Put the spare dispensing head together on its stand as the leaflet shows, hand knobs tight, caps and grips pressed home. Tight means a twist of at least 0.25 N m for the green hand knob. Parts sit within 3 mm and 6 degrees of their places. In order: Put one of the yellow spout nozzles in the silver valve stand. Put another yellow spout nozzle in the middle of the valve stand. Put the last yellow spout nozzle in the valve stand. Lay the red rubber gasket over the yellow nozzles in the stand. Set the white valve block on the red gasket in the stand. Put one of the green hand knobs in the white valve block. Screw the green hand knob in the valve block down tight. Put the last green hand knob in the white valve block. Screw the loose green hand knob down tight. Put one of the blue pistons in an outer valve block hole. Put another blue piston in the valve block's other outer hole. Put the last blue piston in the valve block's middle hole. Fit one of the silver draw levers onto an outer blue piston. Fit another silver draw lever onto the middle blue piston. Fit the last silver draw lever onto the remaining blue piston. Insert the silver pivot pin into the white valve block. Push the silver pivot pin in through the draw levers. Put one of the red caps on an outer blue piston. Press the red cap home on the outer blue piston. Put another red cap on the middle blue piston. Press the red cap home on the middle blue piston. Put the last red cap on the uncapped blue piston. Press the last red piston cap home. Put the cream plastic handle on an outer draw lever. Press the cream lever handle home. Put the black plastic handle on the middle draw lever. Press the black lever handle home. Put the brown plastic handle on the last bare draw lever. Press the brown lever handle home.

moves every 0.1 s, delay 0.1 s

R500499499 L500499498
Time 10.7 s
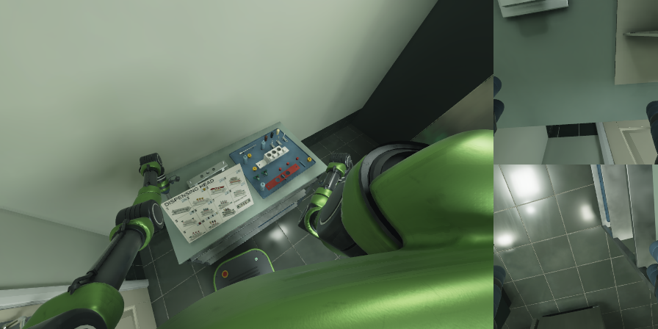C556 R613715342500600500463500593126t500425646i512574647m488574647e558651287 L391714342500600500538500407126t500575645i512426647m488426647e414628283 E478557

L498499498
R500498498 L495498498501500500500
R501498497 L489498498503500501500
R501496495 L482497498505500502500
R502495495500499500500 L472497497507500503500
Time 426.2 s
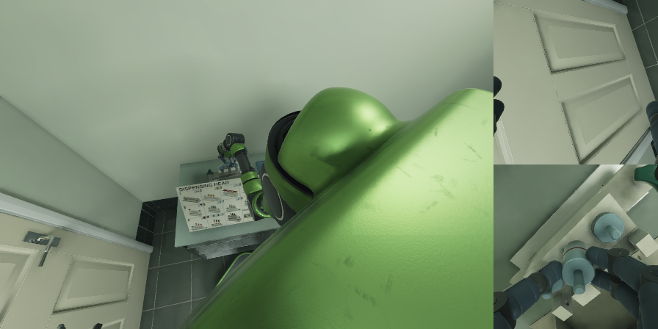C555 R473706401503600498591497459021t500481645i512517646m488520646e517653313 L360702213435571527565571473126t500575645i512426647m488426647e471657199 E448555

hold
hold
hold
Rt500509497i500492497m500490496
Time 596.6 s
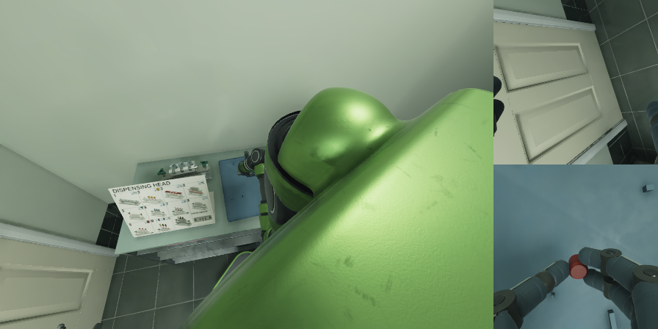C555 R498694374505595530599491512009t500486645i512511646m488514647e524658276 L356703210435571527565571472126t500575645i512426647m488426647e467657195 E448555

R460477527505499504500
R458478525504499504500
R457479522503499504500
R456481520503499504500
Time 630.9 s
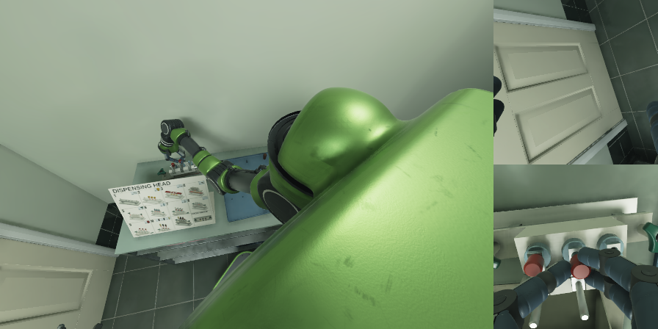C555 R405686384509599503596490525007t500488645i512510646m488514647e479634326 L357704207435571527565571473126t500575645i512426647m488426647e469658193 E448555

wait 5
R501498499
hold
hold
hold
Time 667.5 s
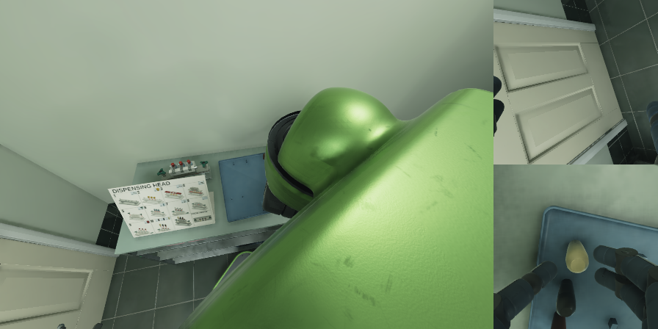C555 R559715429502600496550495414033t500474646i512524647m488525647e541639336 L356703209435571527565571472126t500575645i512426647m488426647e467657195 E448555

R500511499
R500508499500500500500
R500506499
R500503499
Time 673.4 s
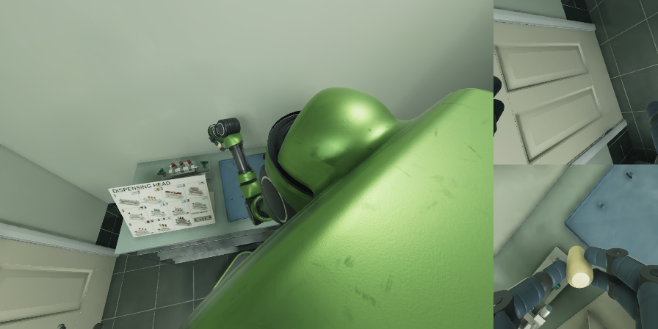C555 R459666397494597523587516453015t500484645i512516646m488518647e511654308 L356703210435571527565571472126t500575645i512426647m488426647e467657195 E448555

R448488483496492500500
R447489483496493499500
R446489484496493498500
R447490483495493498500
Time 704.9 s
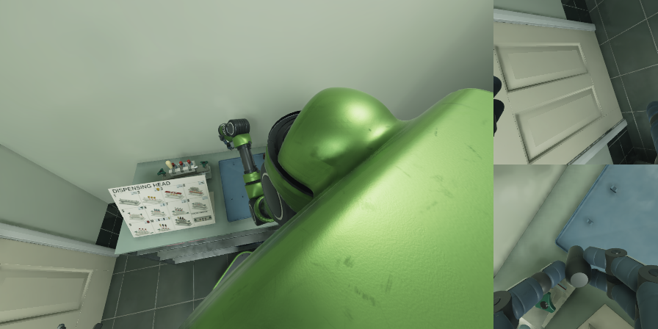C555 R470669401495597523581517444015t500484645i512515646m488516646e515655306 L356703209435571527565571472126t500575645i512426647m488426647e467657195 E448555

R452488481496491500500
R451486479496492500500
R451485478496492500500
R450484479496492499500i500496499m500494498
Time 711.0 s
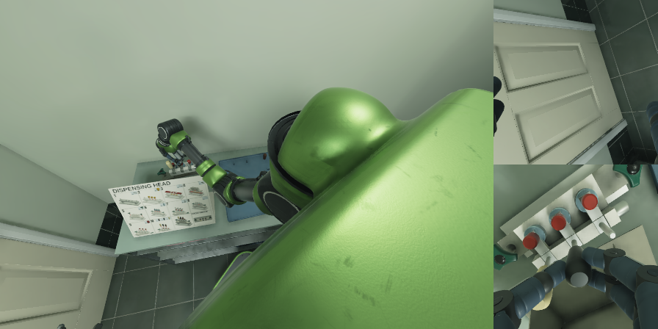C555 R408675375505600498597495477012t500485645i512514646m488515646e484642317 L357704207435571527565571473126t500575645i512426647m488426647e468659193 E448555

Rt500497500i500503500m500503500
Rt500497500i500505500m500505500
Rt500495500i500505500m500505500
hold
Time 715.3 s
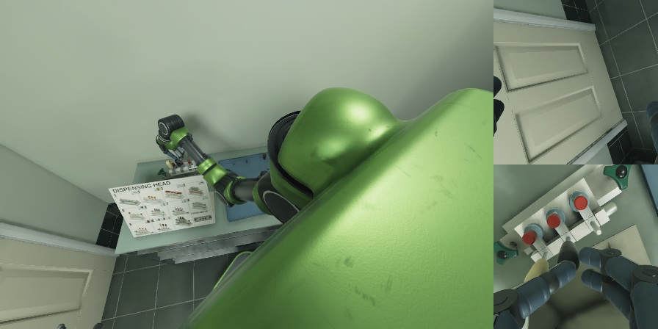C555 R410668378504600498597496476003t500491643i512511646m488512646e484641320 L356703210435571528565571473126t500575645i512426647m488426647e467657196 E448555

Rt500490505
Rt500489505
Rt500488505
Rt500488505
Rt500488505
Rt500487505
Rt500487505
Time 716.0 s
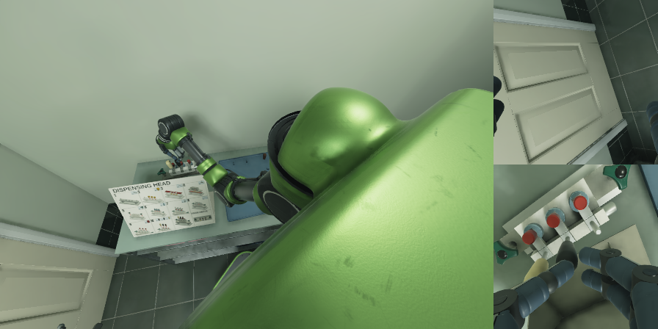C555 R410668378504600498597496476005t500489644i512511646m488512646e484641320 L356703210435571528565571473126t500575645i512426647m488426647e467657196 E448555

R502509499499500499500t500487505
R502506499500500500500t500486505
R502500499502500502500
R502492499504500503500t500486505
R502482500506500506500t500488504
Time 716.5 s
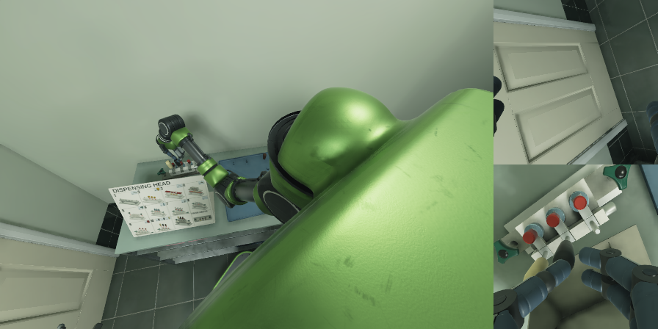C555 R410667378502600500597499476012t500482648i512511646m488512646e485642319 L356703210435571527565571472126t500575645i512426647m488426647e467657196 E448555

R505472500507501507500
R516470503507503508500t500506498
R529476507507505507500t500510496
R539489514505507505500t500510496
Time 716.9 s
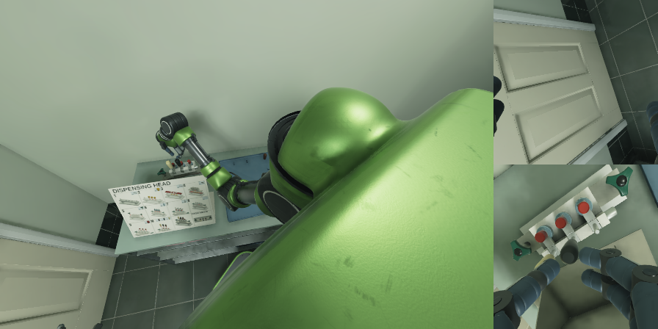C555 R414660376493599508596508475014t500481648i512511646m488512646e490646314 L358704207435571527565571473126t500575645i512426647m488426647e469658193 E448555

R544501519503509503500
R546507521502509502500t500503499
R546509521502509501500t500500499i500502500m500502500
R547510521503509501500t500499500
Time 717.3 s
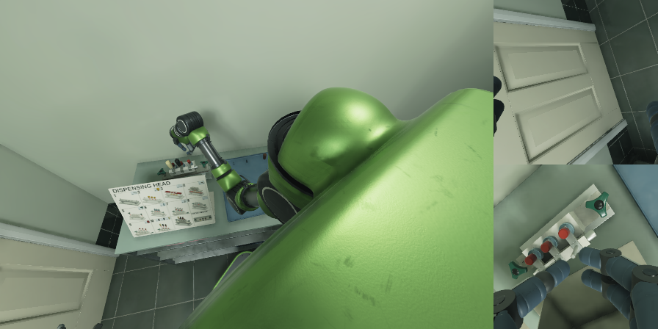C555 R428660385491599512593513465009t500486646i512512646m488512647e498649314 L356703210435571527565571472126t500575645i512426647m488426647e467657195 E448555

R546512521503509501500t500497500i500504500m500503500
R546514520503509501500
R546515518502508501500t500496500i500504500m500504500
R545516517502508500500m500503500
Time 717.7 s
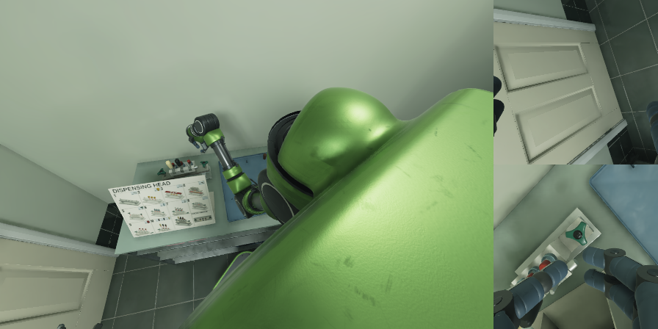C555 R443665390491598516589515457015t500483646i512516646m488515647e505653310 L357704207435571527565571473126t500575645i512426647m488426647e468659193 E448555

R545517517502508500500t500497500i500504500m500504500
R545519517502509500500t500498500
R546519516502509500500t500497500i500504500m500504500
R546519514502509499500
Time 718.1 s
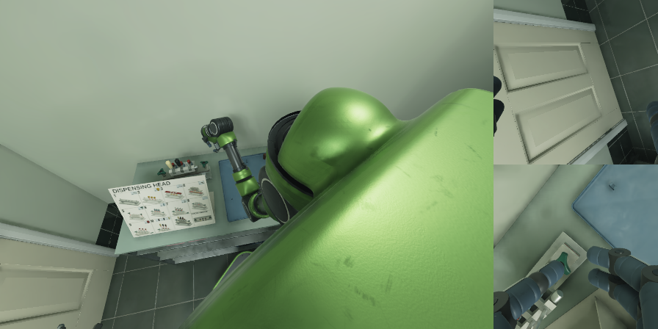C555 R458670398492598518584516449022t500480646i512519647m488519647e511654308 L356703209435571527565571472126t500575645i512426647m488426647e467657195 E448555

R546518513501509499500t500496500i500503500m500504500
R547518513501509499500
R547518515501509499500t500496500i500503500m500503500
R547519516501509499500i500503500
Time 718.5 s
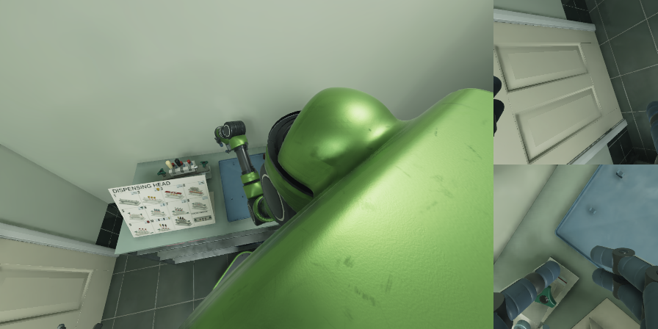C555 R473676402495598520579516440029t500476646i512522647m488523647e516655305 L356703210435571527565571472126t500575645i512426647m488426647e467657195 E448555

R546519517501509499500
R547520517501509499500m500501500
R547520517500509499500
R547519515500509499500
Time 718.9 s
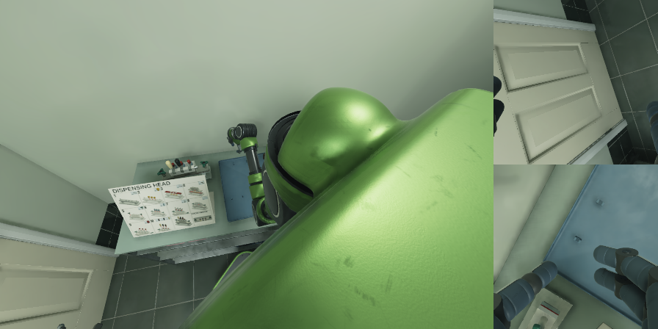C555 R488683408498598521572516433033t500474646i512525647m488524647e519655304 L356703210435571527565571472126t500575645i512426647m488426647e467657195 E448555

R545517515500509499500
R545517514500509499500
R545518513499509499500
R546519513499509499500
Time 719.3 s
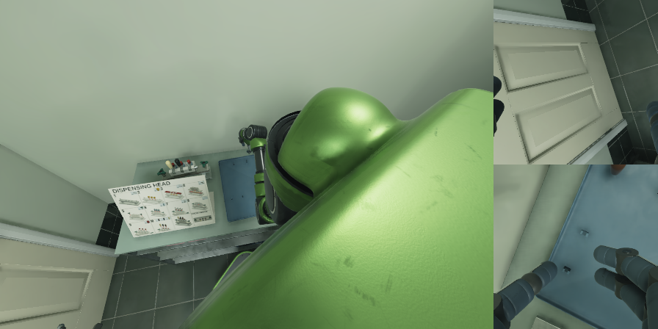C555 R503689413501598520565515426033t500474646i512525647m488524647e521655305 L356703210435571527565571472126t500575645i512426647m488426647e467657195 E448555

R545519514498509499500
R544519515497509499500
R543518515496509499500
R543519515495509500500
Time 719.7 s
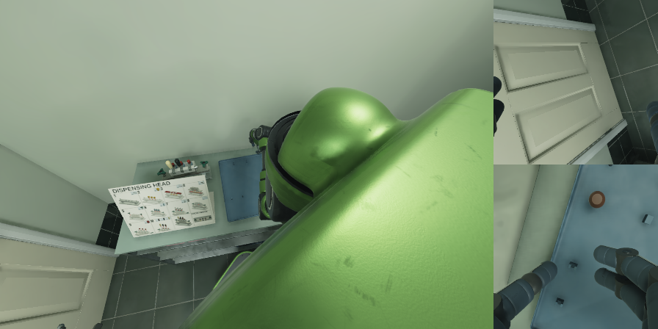C555 R517695418503599516558512419033t500474646i512525647m488524647e524654309 L356703210435571527565571472126t500575645i512426647m488426647e467657195 E448555

R542522514493509500500
R533526511490507500500
R522529507489504500500
R511528504489502501500
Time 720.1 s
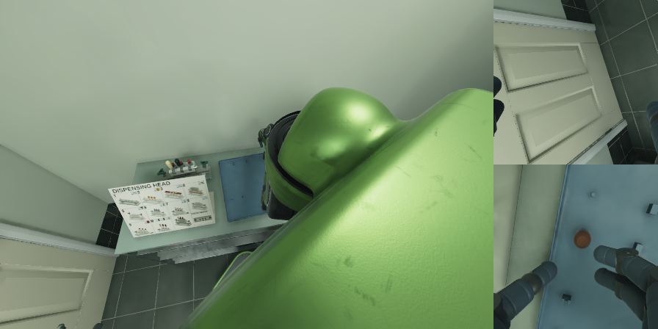C555 R529704422504600506551504414033t500474646i512525647m488524647e527651318 L356703210435571527565571472126t500575645i512426647m488426647e467657195 E448555

R505525502490501501500
R502518501493500501500
R501511500495500500500
R500505499
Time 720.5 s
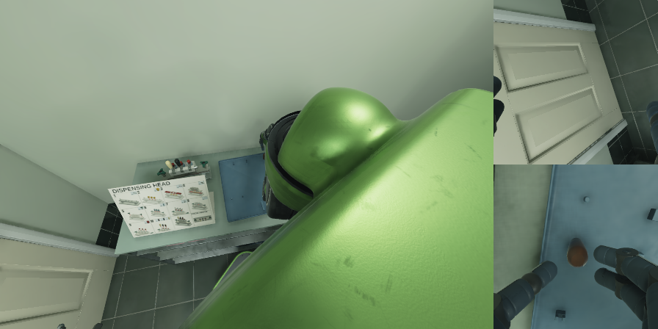C555 R530711423503600497550496414033t500474646i512525647m488524647e528648324 L356703209435571527565571472126t500575645i512426647m488426647e467657195 E448555

hold
hold
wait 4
R499499498
hold
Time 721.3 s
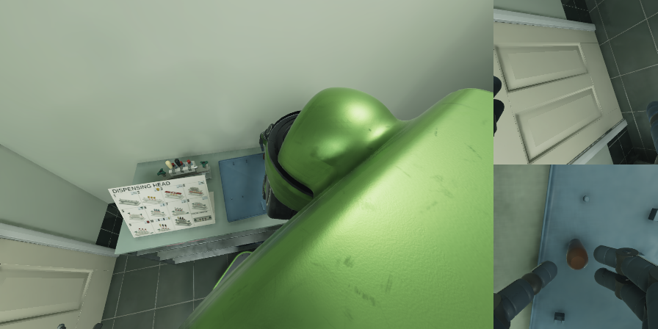C555 R530712423503600496550495414033t500474646i512525647m488524647e528648324 L356703209435571527565571472126t500575645i512426647m488426647e467657195 E448555

hold
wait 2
R500502499
R500506500
R500511500
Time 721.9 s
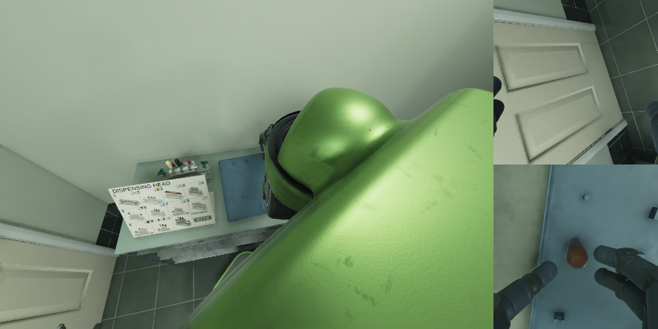C555 R529712423503600496550495414033t500474646i512525647m488524647e528648324 L356703209435571527565571472126t500575645i512426647m488426647e467657195 E448555

R501513499
R501513499
R501512499
R499509499
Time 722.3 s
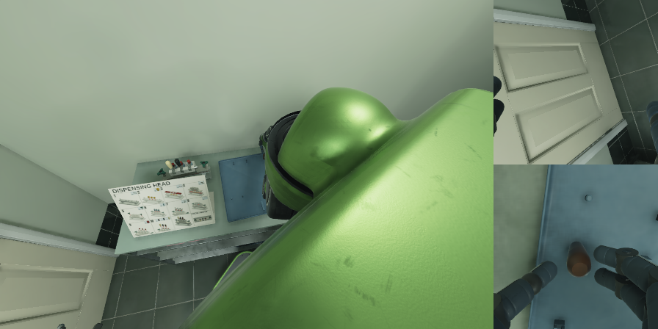C555 R529716423503600495550495414033t500474646i512525647m488524647e528648325 L356703209435571527565571472126t500575645i512426647m488426647e467657195 E448555

hold
R498502499
hold
hold
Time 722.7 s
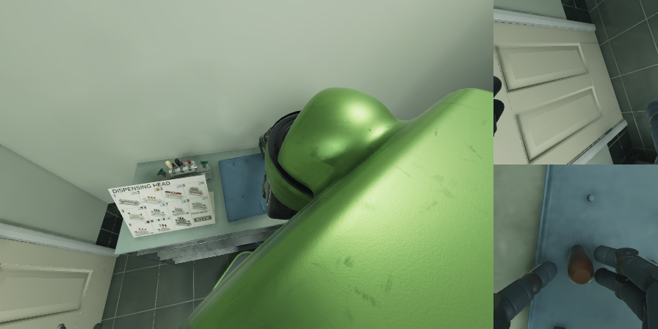C555 R529719423503600496550495414033t500474646i512525647m488524647e528648325 L356703209435571527565571472126t500575645i512426647m488426647e467657195 E448555

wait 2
R502499498t500501500i500499500
hold
R502499498
hold
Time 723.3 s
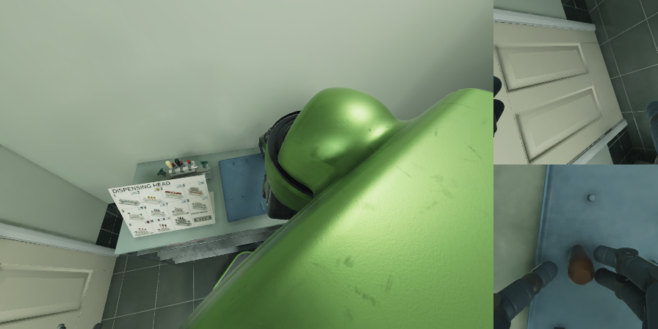C555 R529719423503600496550495414032t500475646i512524647m488524647e528648325 L356703209435571527565571472126t500575645i512426647m488426647e467657195 E448555

R501499498
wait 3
Rt500504500i500496500m500496500
Rt500505500i500495500m500490500
Rt500505500i500495500m500495500
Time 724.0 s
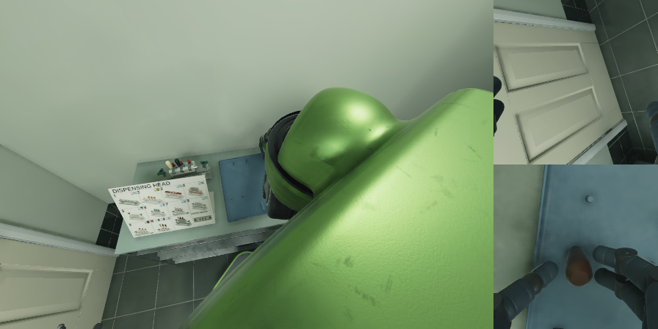C555 R530719423503600496550495414028t500477646i512522647m488523647e528648325 L356703209435571527565571472126t500575645i512426647m488426647e467657195 E448555

Rt500505500i500495500m500495500
Rt500505500i500495500m500496500
Rt500501500i500499500m500499500
Rt500504499i500498499m500496499
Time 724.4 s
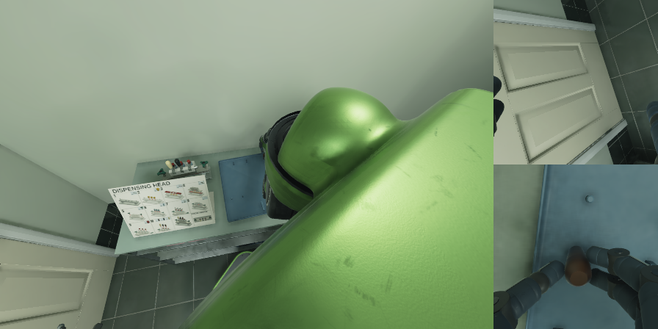C555 R530719423503600496550495414017t500482646i512517647m488517647e528648325 L356703209435571527565571472126t500575645i512426647m488426647e467657195 E448555

Rt500506497i500496498m500494498
hold
Rt500506498i500496499m500494498
Ri500496499
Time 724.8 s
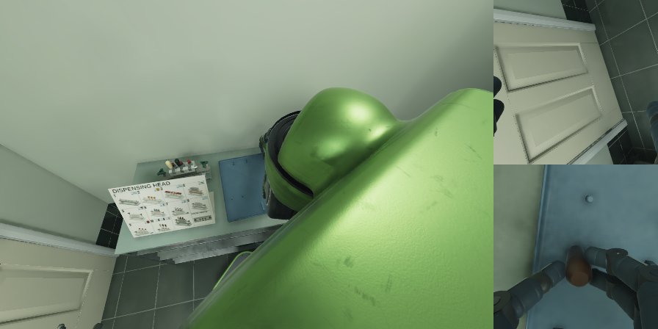C555 R530719423503600496550495414015t500484645i512516646m488516647e528648325 L356703209435571527565571472126t500575645i512426647m488426647e467657195 E448555

hold
hold
R501496499501500500500
R501492498503500500500
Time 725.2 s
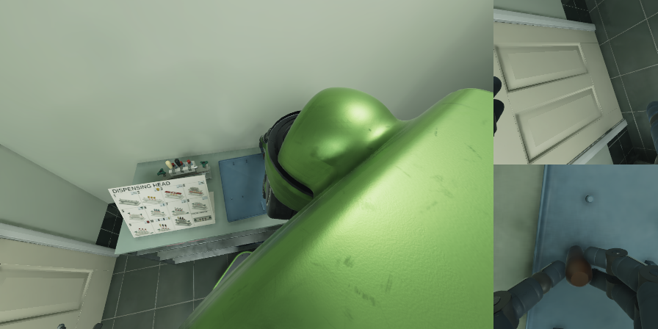C555 R530719423503600496550495414015t500484645i512516646m488516647e528648325 L356703209435571527565571472126t500575645i512426647m488426647e467657195 E448555

R501485498506500500500
R501477497509500500500
R501467497512500499500
R501459496514499499500
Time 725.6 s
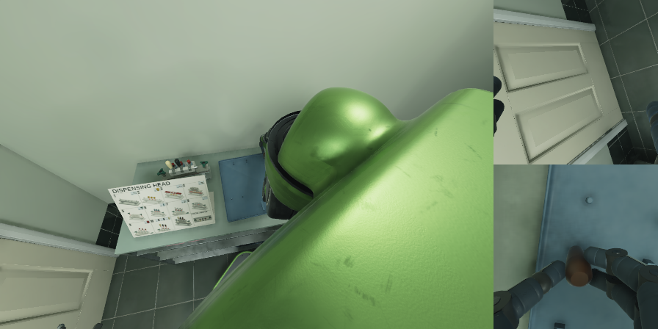C555 R530714422503600502550501413015t500484645i512516646m488516647e527650319 L356703209435571527565571472126t500575645i512426647m488426647e467657195 E448555

R495453496514498498500
R487452494513497499500
R476456490510496499500
R467462486507494500500
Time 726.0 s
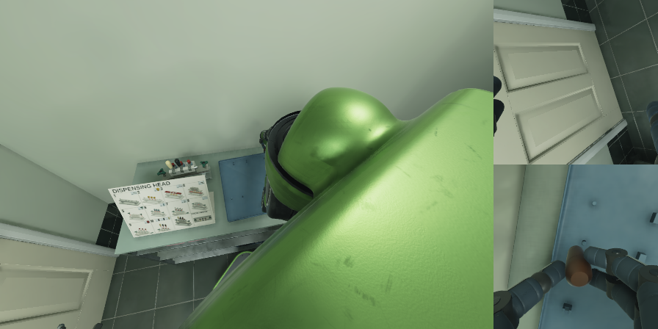C555 R528699422504598518552513416015t500484645i512516646m488516647e526654310 L356703209435571527565571472126t500575645i512426647m488426647e467657195 E448555

R459470482504492500500
R454475481502491501500
R452478481500490501500
R451479481499490501500
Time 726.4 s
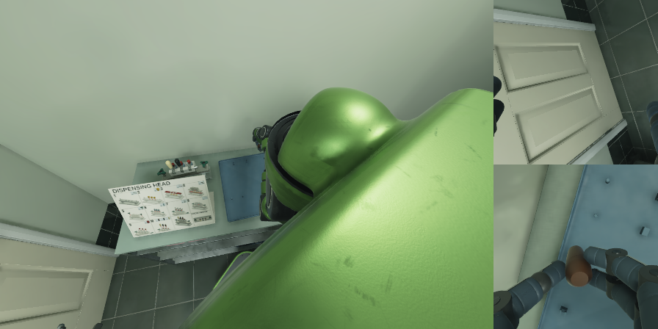C555 R514689417503597523559517421015t500484645i512516646m488516647e523655305 L356703210435571527565571472126t500575645i512426647m488426647e467657195 E448555

R451479481499490501500
R451480481498490501500
R452481481498490501500
R452481482497489500500
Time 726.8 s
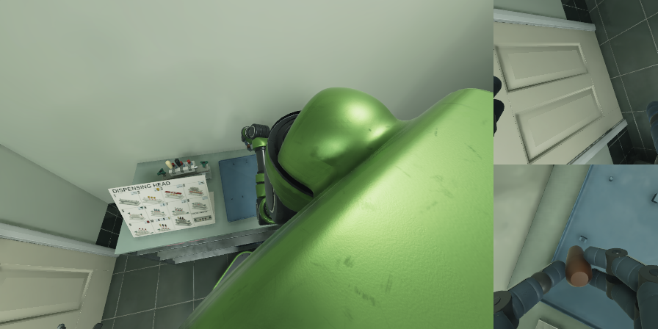C555 R498683411500598522568517428015t500484645i512516646m488516647e520656304 L356703210435571527565571472126t500575645i512426647m488426647e467657195 E448555

R452482482497489500500
R451482481497490500500
R451482481497490500500
R451481481497490500500
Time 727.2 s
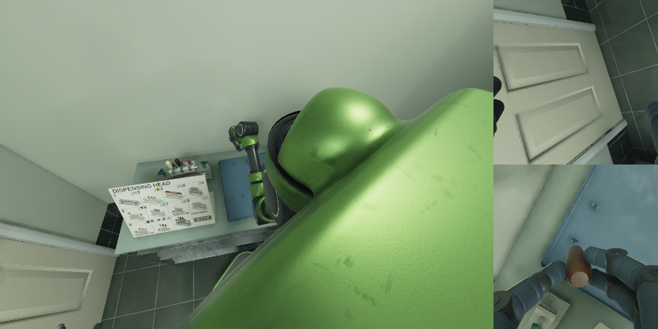C555 R482677405498598519576514436015t500484645i512516646m488516647e517655305 L356703210435571527565571472126t500575645i512426647m488426647e467657195 E448555

R451481481496490500500
R451481480496490499500
R451481480496490499500
R452481480497490499500
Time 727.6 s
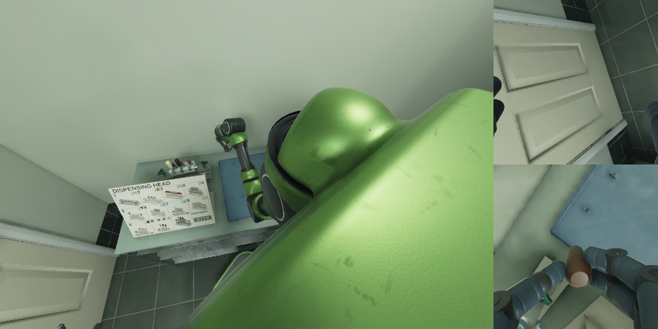C555 R466672399497599515582511445015t500484645i512516646m488516647e512653309 L356703210435571527565571472126t500575645i512426647m488426647e467657195 E448555

R452481479497490499500
R451482478496490499500
R450483479496490498500
R450486479495490498500
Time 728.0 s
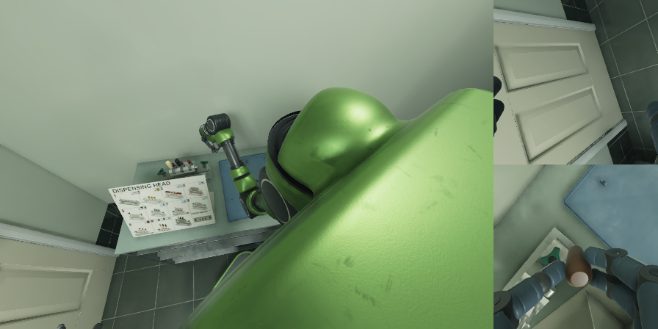C555 R450666392497599511588507454015t500484645i512516646m488516647e505651313 L356703209435571527565571472126t500575645i512426647m488426647e467657195 E448555

R451491480495490497500
R451496480494490497500
R453503480494490496500
R456508480494490496500
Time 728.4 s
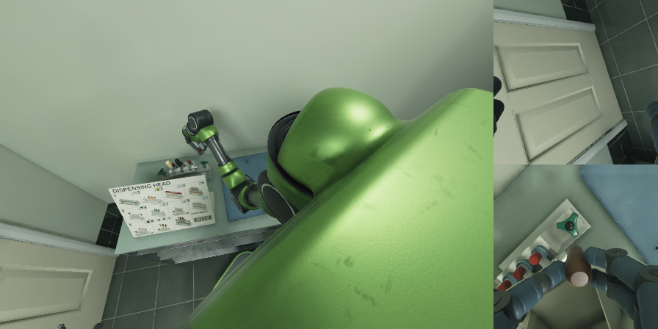C555 R433665384500600504593502464015t500484645i512516646m488516647e496648316 L357704207435571527565571473126t500575645i512426647m488426647e468659193 E448555

R462510483495492496500m500493498
R469508487496494497500
R478505491497496498500
R486503494498497498500
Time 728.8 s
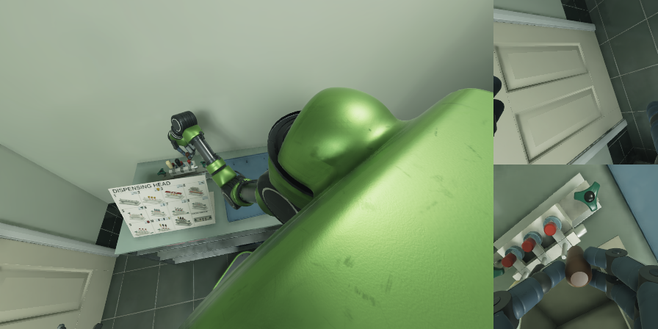C555 R421668379505600499596495473015t500484645i512516646m488516647e489645317 L357704207435571527565571473126t500575645i512426647m488426647e468659193 E448555

R493501496
hold
hold
hold
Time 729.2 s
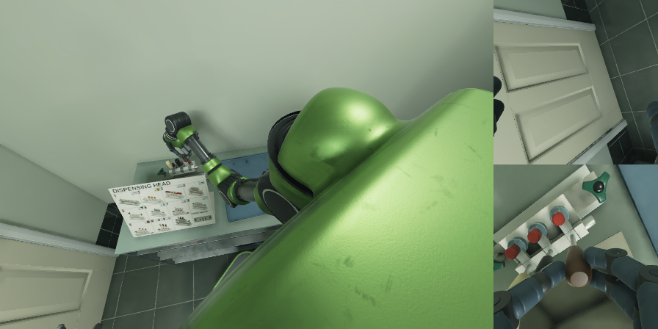C555 R418668378506600498597493475015t500484645i512516646m488516647e488644318 L358704207435571527565571473126t500575645i512426647m488426647e469659193 E448555

hold
hold
hold
R502500500
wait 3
R501502499
